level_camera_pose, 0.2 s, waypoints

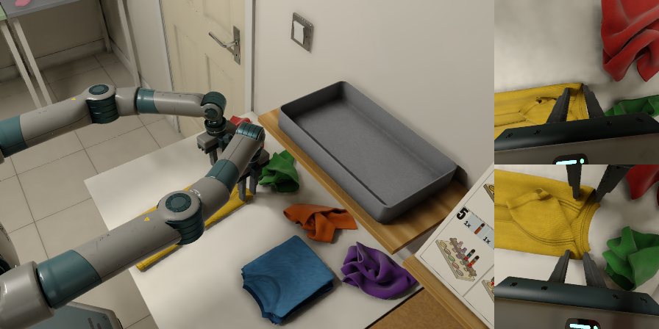R 3 1089 901, -3 100 2, 77 1 64, 33. L -84 1087 1008, 6 100 -7, 77 0 64, 34. Base. Camera 1115, 0 73 69, 100 0 0
R501772475497600502577501564033 L479772502506600493577500564034 B500500500

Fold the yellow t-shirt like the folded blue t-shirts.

R500773475498600503577500564033 L479773502507599492577500564034
